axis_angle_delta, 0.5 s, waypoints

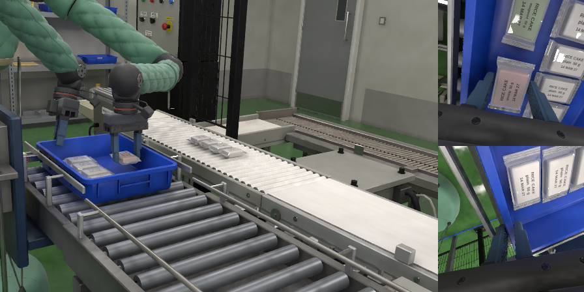R 548 141 74, 23 -29 -93, 97 0 24, 12. L 722 264 63, 5 0 -100, 0 -100 0, 53. Camera 1888 -350 481, -75 60 -28, 61 79 6

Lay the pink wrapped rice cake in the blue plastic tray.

right position: 0.0 -0.2 -0.1; rotation: -0.88 -0.14 0.45 0.2; gripper: 0.0
left position: 0.1 0.1 -3.1; rotation: 0.19 -0.98 0.05 0.1; gripper: 6.3
